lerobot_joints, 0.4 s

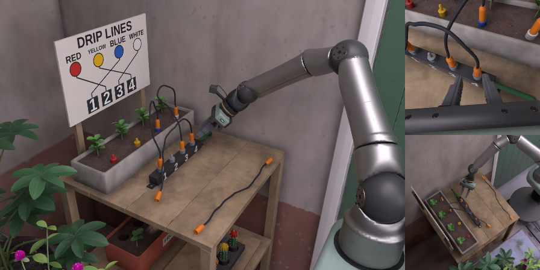R joints 60 50 42 91 20 25 -80, 665 -233 95, 63 32 -71, 45 -89 0, 34. Torso joints 529. Base. Camera 41 819 790, 44 -75 -50, -86 -51 1
{"j1.pos": 59.8, "j2.pos": 50.3, "j3.pos": 41.8, "j4.pos": 91.1, "j5.pos": 19.7, "j6.pos": 25.3, "j7.pos": -79.6, "grip.pos": 31, "t1.pos": 529.3, "forward.pos": 0.0, "left.pos": 0.0, "turn_left.pos": 0.0}

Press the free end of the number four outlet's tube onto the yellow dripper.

{"j1.pos": 37.4, "j2.pos": 32.7, "j3.pos": 20.0, "j4.pos": 101.9, "j5.pos": 17.0, "j6.pos": 19.4, "j7.pos": -44.8, "grip.pos": 31, "t1.pos": 529.4, "forward.pos": 0.0, "left.pos": 0.2, "turn_left.pos": 0.0}
